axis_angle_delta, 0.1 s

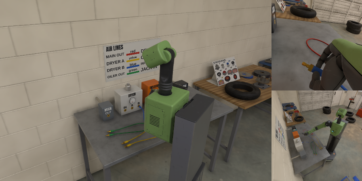R 360 -619 66, 15 -37 -92, -77 -62 13, 2, tips 19 34 106, 19 57 108, 7 45 62, -10 44 55. Base. Camera -349 755 986, 54 -71 -45, -80 -60 0

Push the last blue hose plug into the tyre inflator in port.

position: 0.8 0.0 -0.4; rotation: 0.22 0.28 0.94 5.7; gripper: 0.0; thumb: 0.1 0.9 -0.4; index: 0.2 -0.9 -0.5; middle: 0.0 0.0 0.0; ring: 0.0 0.0 0.0
base: 0.0 0.0 0.0
